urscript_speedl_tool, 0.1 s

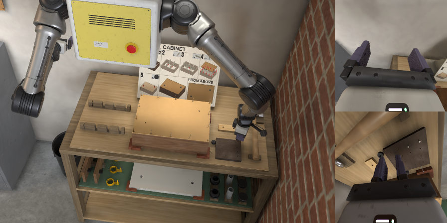R 424 1317 1104, 7 100 4, -43 7 -90, 23. L -450 1025 1415, 7 22 97, 99 8 -9, 94. Base. Camera 1416, 4 73 69, 100 -5 0

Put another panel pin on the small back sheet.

speedl(in_tool([-0.009, 0.069, -0.001, -0.11, -0.08, -0.62]), a=5) # right
rq_move(204) # right
speedl(in_tool([0.000, 0.000, 0.000, 0.00, 0.00, 0.00]), a=5) # left
rq_move(0) # left
set_base([0.000, 0.000, 0.00])
